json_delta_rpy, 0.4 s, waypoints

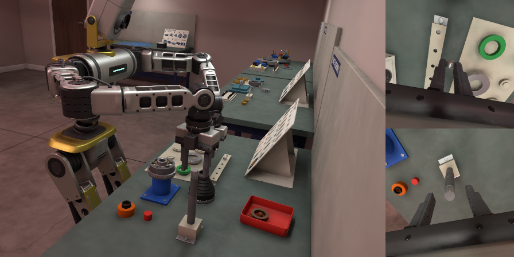R 518 -266 218, 0 0 -100, 98 -18 0, 56. L 464 97 98, 0 0 -100, -100 0 0, 16. Base. Camera 745 -1009 632, -29 89 -35, 94 33 7

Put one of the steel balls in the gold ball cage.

{"right": {"position": {"x": 0.0, "y": 0.1, "z": -0.1}}, "left": {"position": {"x": -81.4, "y": -120.3, "z": 69.3}, "rotation": {"roll": -0.2, "pitch": 0.2, "yaw": 0.0}, "grip": 0.11}}
